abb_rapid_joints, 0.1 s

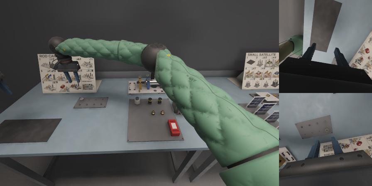R joints 97 -15 -91 62 -83 90 -106, 737 420 174, 0 0 -100, -5 100 0, 38. L joints 77 96 -65 118 97 -100 -64, 526 639 215, 0 0 -100, 100 6 0, 62. Torso joints 624. Base. Head 0 38. Camera 147 11 540, 79 -1 -62, 0 -100 1
T_ROB_R: MoveAbsJ [97.0,-14.9,-91.0,62.0,-83.2,90.3,-105.8], vmax, fine, tool0;
T_ROB_R: g_MoveTo 38.3;
T_ROB_L: MoveAbsJ [76.8,96.1,-64.5,117.8,96.7,-99.9,-64.1], vmax, fine, tool0;
T_ROB_L: g_MoveTo 61.6;
Set_torso [624.3];
Set_base [0.0,0.0,0.0];
Set_head [-0.1,37.7];

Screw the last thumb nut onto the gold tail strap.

T_ROB_R: MoveAbsJ [95.1,-15.3,-92.1,62.1,-84.3,88.4,-105.8], vmax, fine, tool0;
